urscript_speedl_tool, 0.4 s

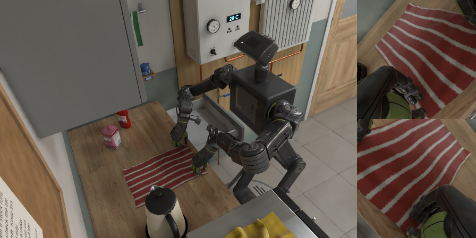R -68 1060 1101, 20 96 17, -73 27 -63, 12, tips 15 34 125, 22 61 125, 4 60 125, -13 61 122, -27 62 110. L 16 1063 922, 9 100 1, 97 -9 21, 11, tips 15 -34 124, 21 -60 126, 4 -60 125, -13 -61 122, -28 -62 109. Base. Camera 2002, -6 62 78, 100 9 0

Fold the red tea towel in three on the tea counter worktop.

speedl(in_tool([-0.013, 0.035, -0.062, -0.12, -0.01, -0.06]), a=5) # right
rq_move(196) # right
set_thumb([0.000, -0.012, 0.000]) # right
set_index([-0.002, 0.008, -0.001]) # right
set_middle([0.000, 0.011, 0.000]) # right
set_ring([0.000, 0.012, 0.000]) # right
set_little([-0.001, 0.012, 0.000]) # right
speedl(in_tool([-0.014, -0.047, -0.055, 0.09, 0.00, 0.04]), a=5) # left
rq_move(195) # left
set_thumb([0.000, 0.013, 0.000]) # left
set_index([0.000, -0.011, 0.000]) # left
set_middle([0.000, -0.011, 0.000]) # left
set_ring([0.000, -0.012, 0.000]) # left
set_little([0.000, -0.012, 0.000]) # left
set_base([0.000, 0.000, 0.000])
